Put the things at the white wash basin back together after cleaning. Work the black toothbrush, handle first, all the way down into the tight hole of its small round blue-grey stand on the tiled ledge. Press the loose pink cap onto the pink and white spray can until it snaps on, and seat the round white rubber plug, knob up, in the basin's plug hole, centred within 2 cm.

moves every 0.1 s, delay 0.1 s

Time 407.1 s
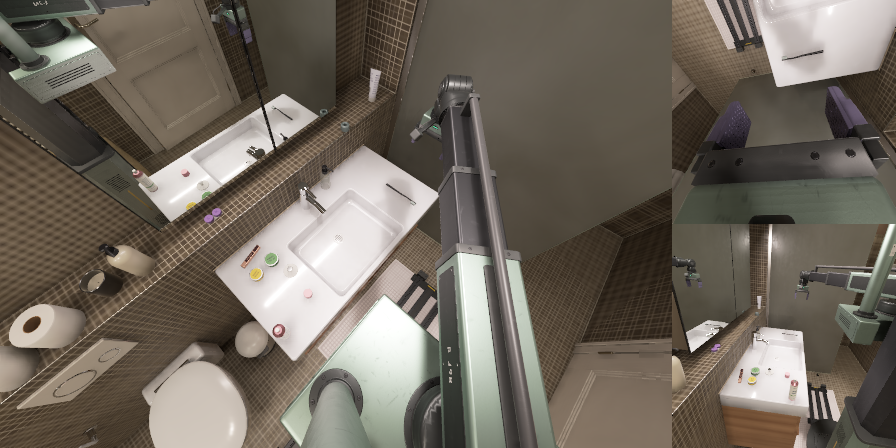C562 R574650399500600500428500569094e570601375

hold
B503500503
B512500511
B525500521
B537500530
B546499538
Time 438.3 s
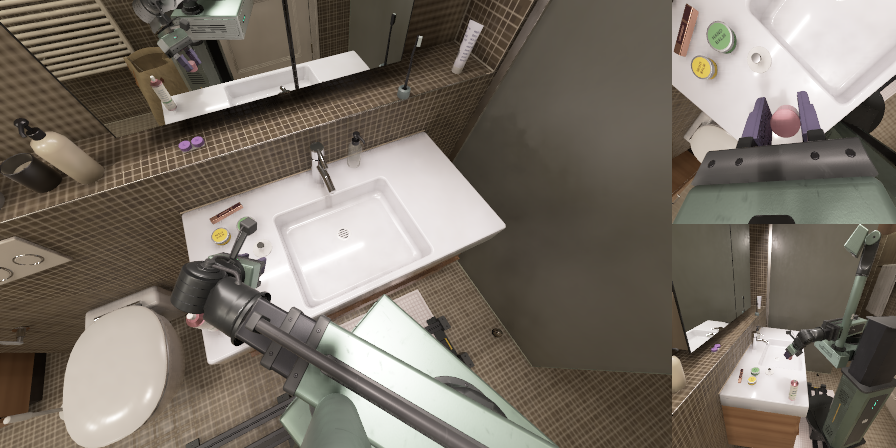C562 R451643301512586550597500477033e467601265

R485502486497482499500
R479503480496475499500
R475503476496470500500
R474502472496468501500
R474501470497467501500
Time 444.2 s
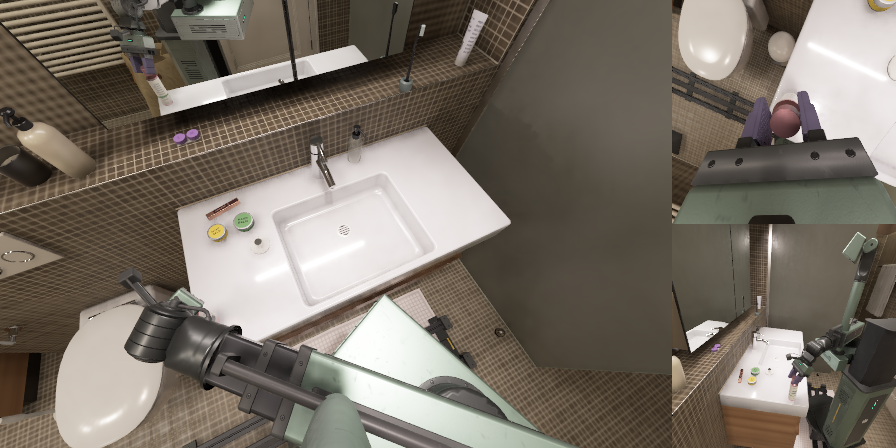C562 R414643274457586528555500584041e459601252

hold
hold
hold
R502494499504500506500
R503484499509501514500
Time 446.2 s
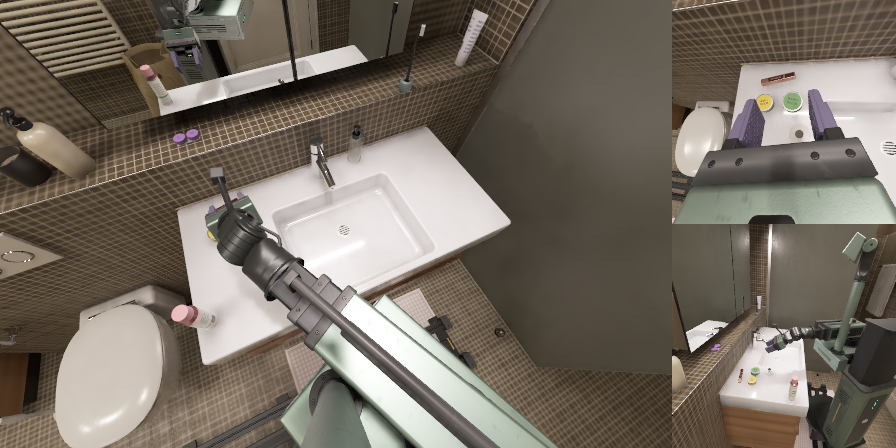C562 R439631330457560568585500553056e478601281

R510523486485499490500
R505514489490498494500
R502506495
R500502499
hold
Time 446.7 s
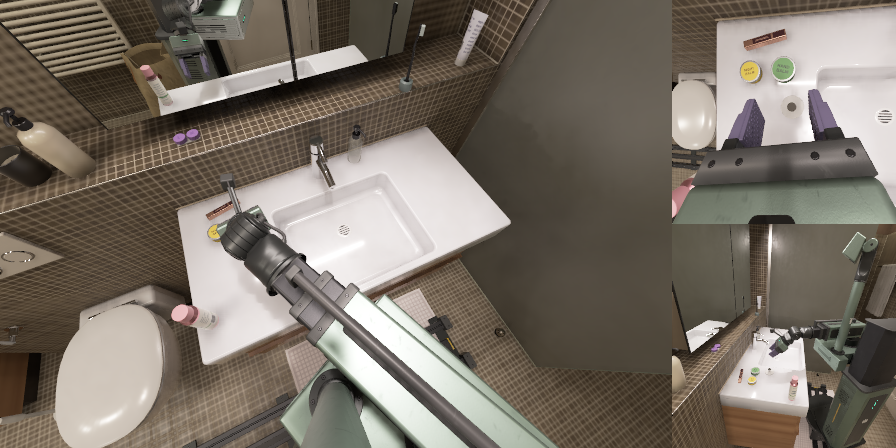C562 R441637326462573557584500554056e479601282

hold
hold
R500502500
R500506500e499506500
R500513500e499512500
R500520500e499518501
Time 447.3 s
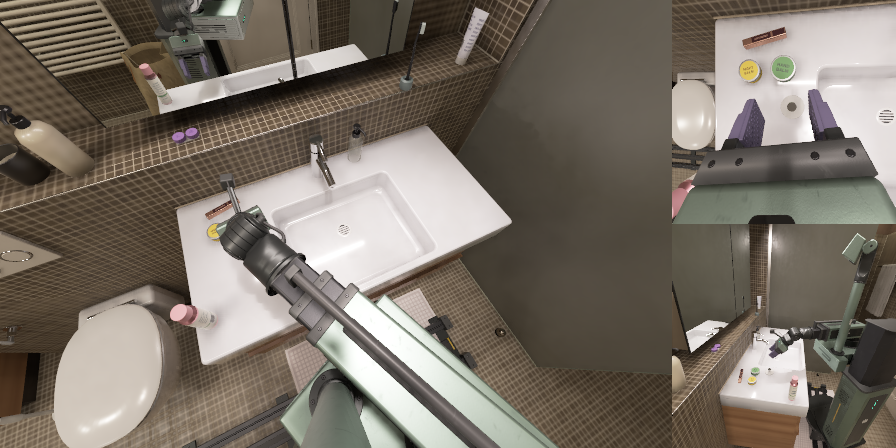C562 R441637326463573557584500554056e479601282

R500526500e498522502
R500528500e498522503
R500527500e498521502
R500526500e499521501
R500526500e499521501
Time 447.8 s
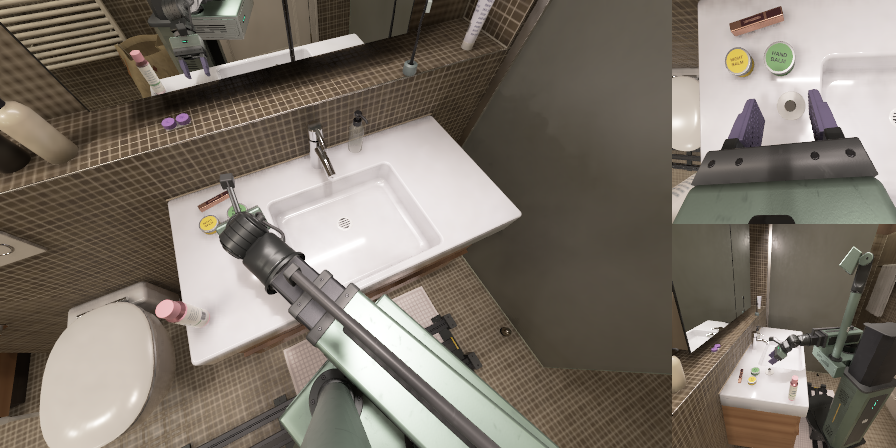C562 R441638326463574556584500554056e478600282

R500526500e499521501
R500525500e499521500
R500523500e500521500
R500518500e501520498
R500510500e500511499
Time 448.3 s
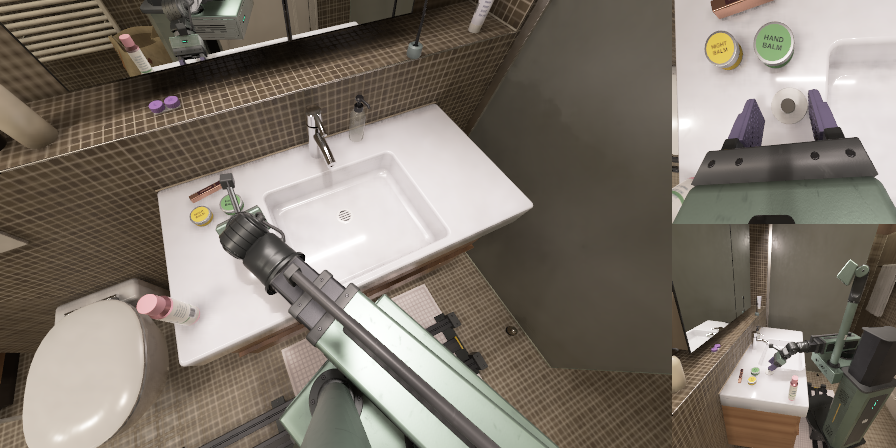C562 R441637326463573557584500554056e479601282

hold
hold
R500502502498501498500
R499506504495501497500
R497508506493500496500
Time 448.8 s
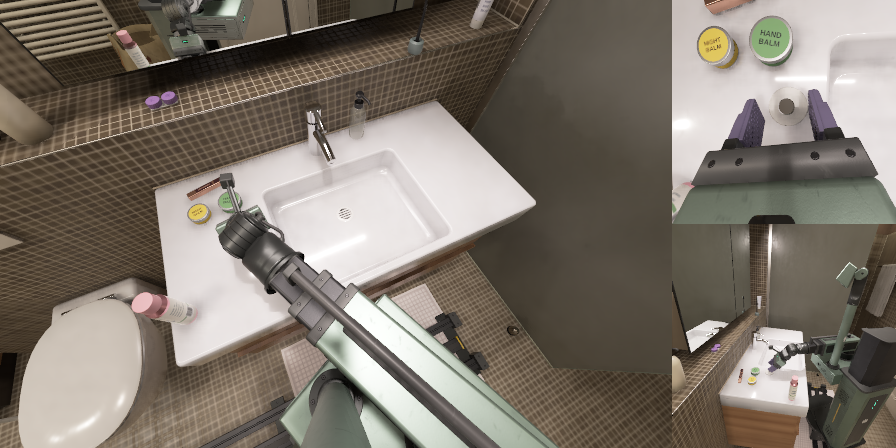C562 R441638326464575556584500554056e478601282

R497509507493500494483
R497509506493500495500
R497508504493500496500
R498507503495500496500
R498505503496500497500
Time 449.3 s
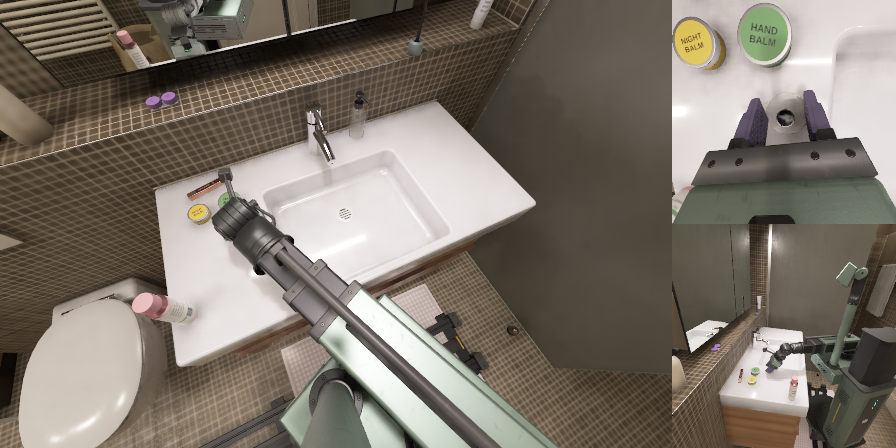C562 R440643330472585545584500554039e472601291

hold
hold
hold
R500500500500500500461
hold
hold
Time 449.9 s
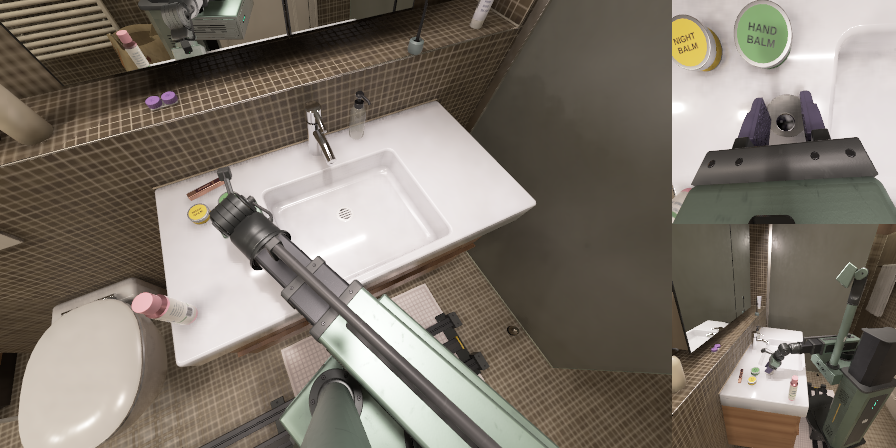C562 R439643330473586543584500554039e471601292

hold
hold
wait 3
R500497500
R500491500e500491500
R500484500e500484500
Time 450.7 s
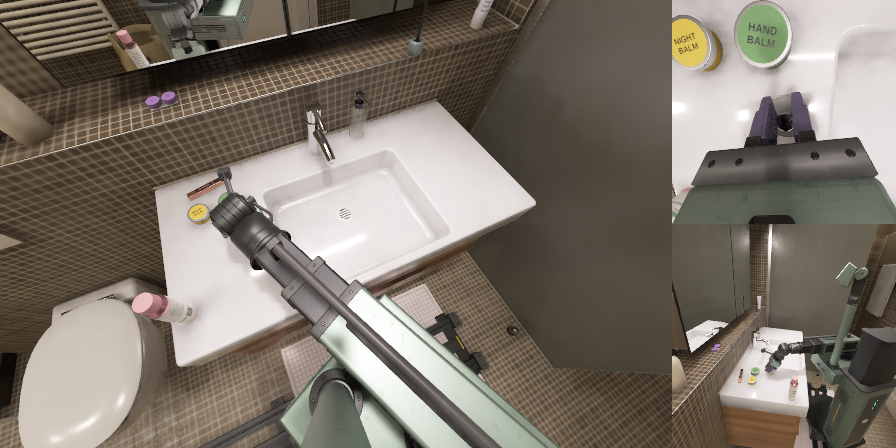C562 R439643330473586543584500554020e471601292

R500482500e500482500
R500485500e500485500
hold
hold
hold
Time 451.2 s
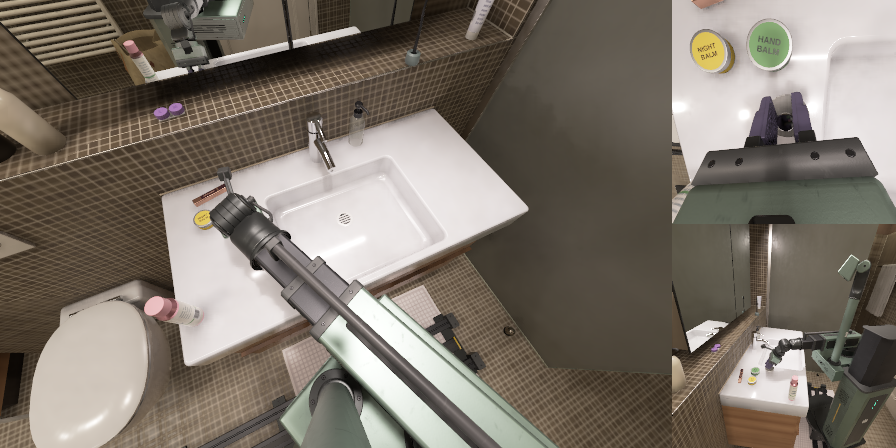C562 R439643330473586543584500554020e471601292

R513500505500503500500
R527500511500507500500
R539500515500510500500
R546500518500512499500
R550500519500513499500
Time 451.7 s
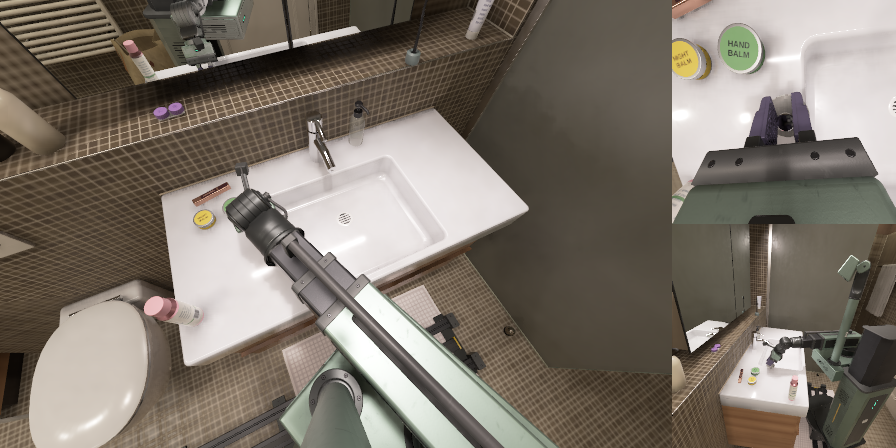C562 R452643335477586546590500544020e482601295

R550500519500513499500
R550499518500513499500
R551499518500514500500
R551500517500514500500
R550500516501514499500
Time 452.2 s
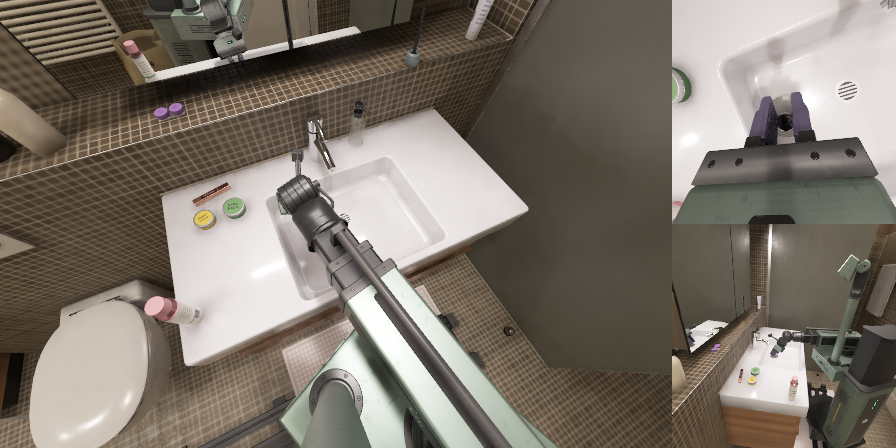C562 R478643344488586549597501522020e497601299

R547500515501513499500
R543500513501512499500
R534500511500509499500
R525500508500507499500
R513500504
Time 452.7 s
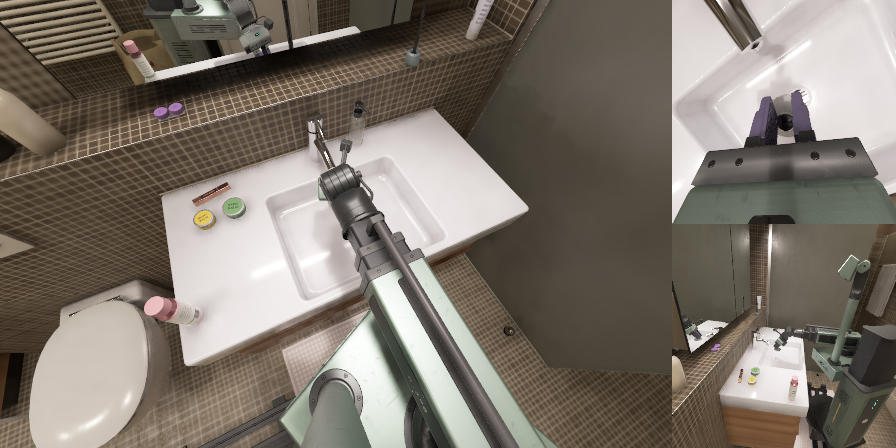C562 R503643352500586551600500499020e513601305

R504500501
hold
hold
R500501500
R500504500e500505499
R500511500e500511500
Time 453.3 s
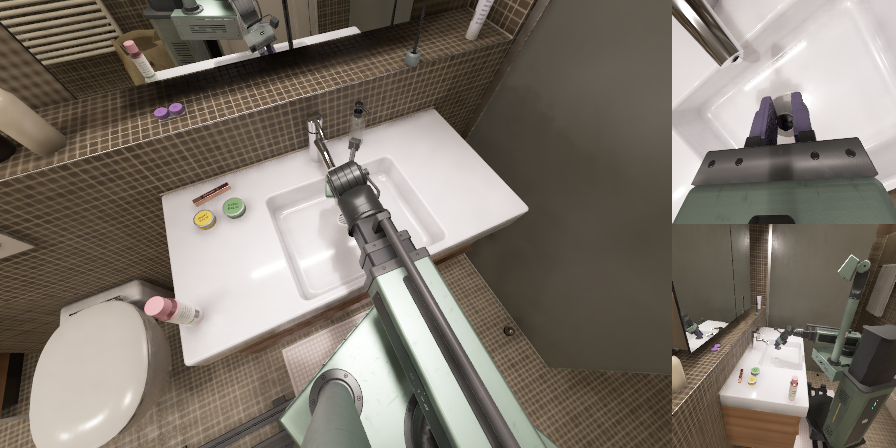C562 R505643353502586551600499497020e514601305

R500518500e500518500
R500524500e500521501
R500529500e500522503
R500528500e500522503
R500526500e500521501
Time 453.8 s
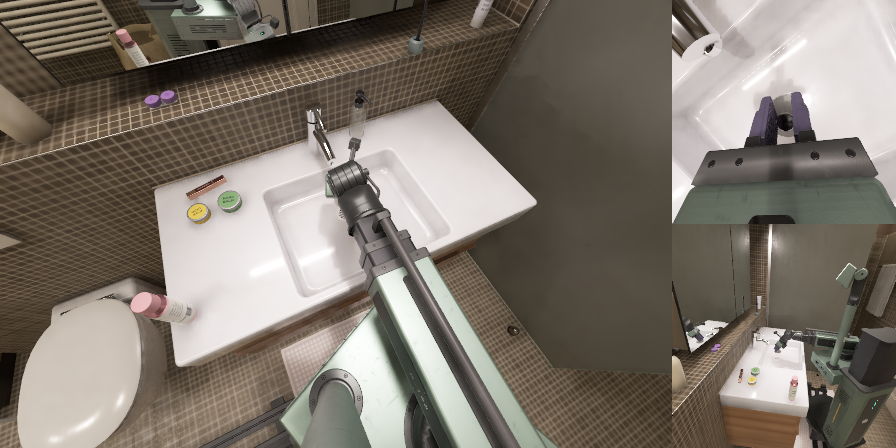C562 R505644353502587550600499497020e514601305

R500526500e500521500
R499526500e500521500
R499526500e500521500
R500525500e500521500
R500521500e501521497
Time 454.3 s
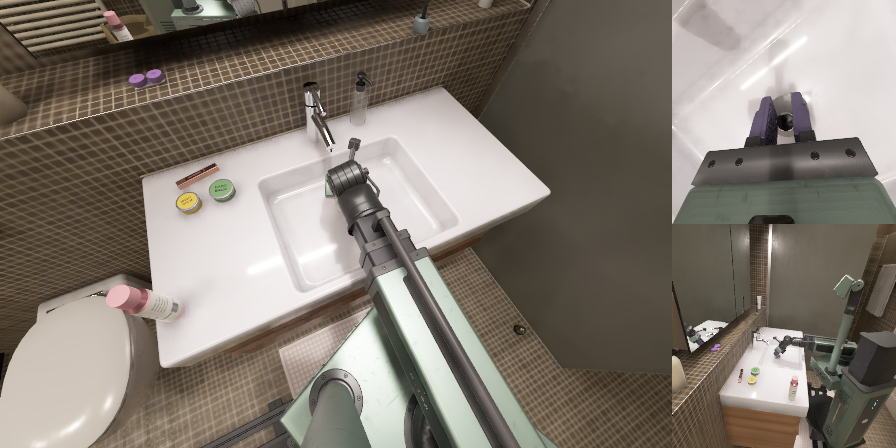C562 R505644353502587550600499497020e513603305

R500513500e500515497
hold
hold
R500501501500500500500
hold
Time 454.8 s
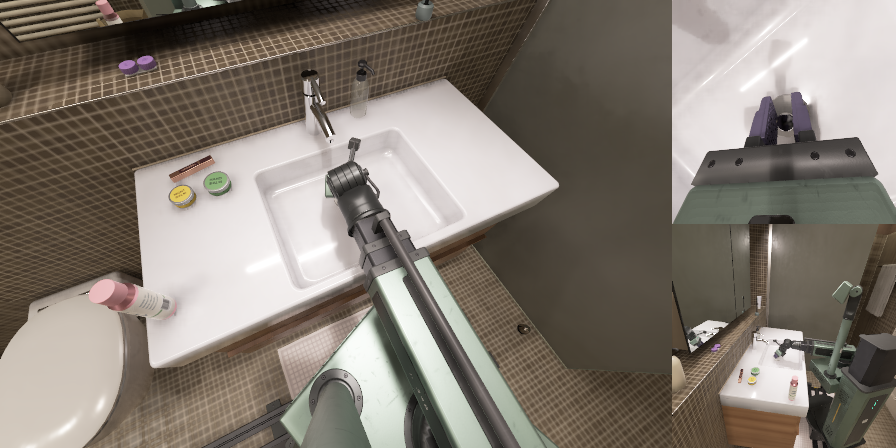C562 R505643353502586551600500497020e513601305

hold
hold
hold
R500501501500500500525
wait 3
R500499500
hold
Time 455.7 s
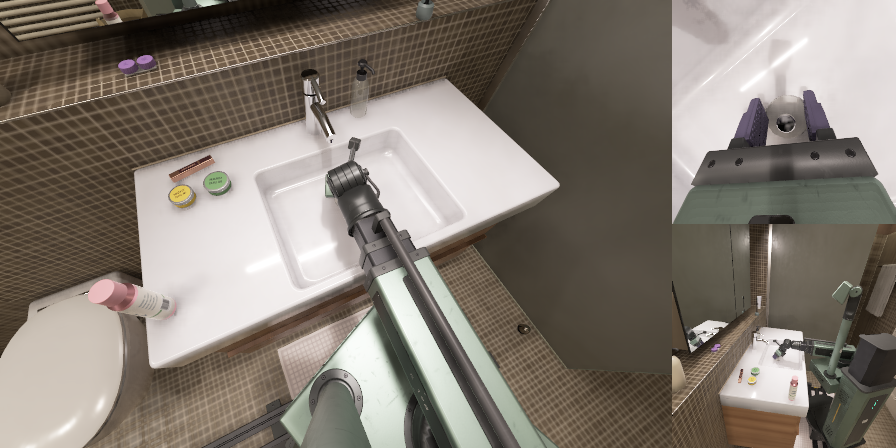C562 R505643353502586551600500497045e513601305

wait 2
R500499500
R500495500e500495500
R500488500e500489500
R500481500e500482500
R500476500e500479498
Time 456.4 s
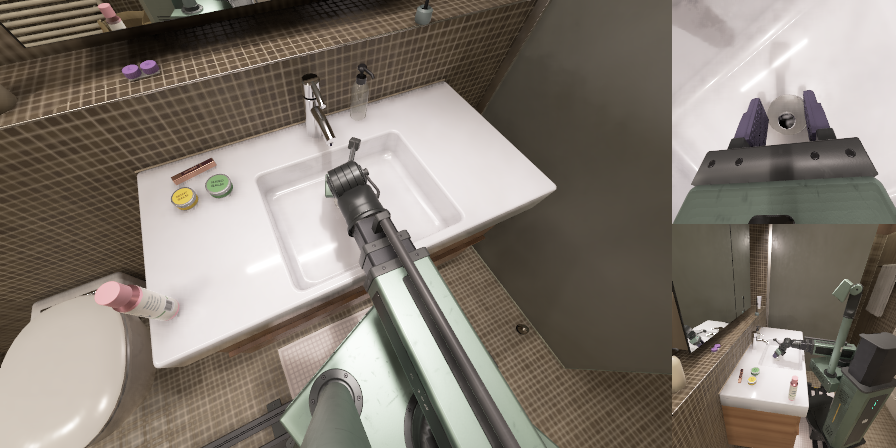C562 R505643353502586551600500497045e513603305

R500471500e500478497
R500472500e500479497
R500473500e500479499
R500474500e500479499
R500474500e500479500
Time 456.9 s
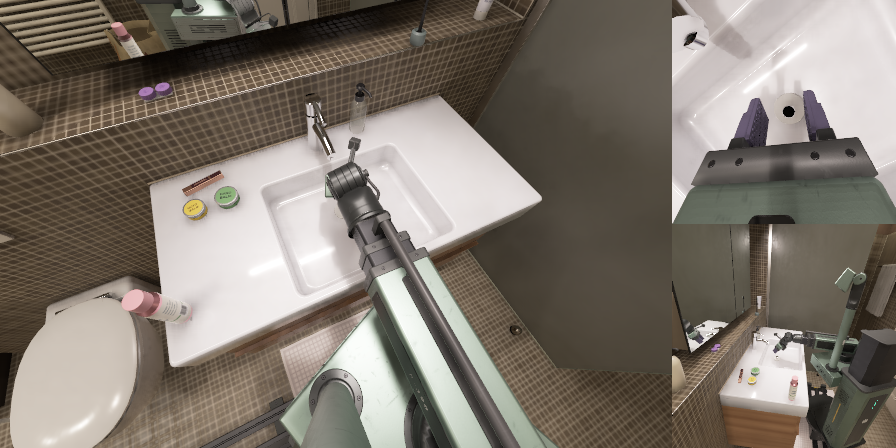C562 R505643353502585553600500497045e513603304

R500474500e500479499
R500474500e500479499
R500475500e500479500
R500479500e500479502
R500487500e500485502
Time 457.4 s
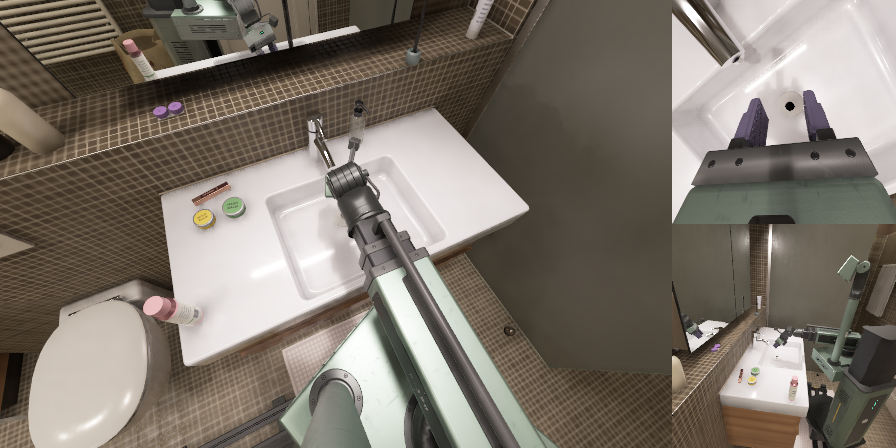C562 R505643353502585552600500497045e513601305

hold
hold
hold
hold
hold
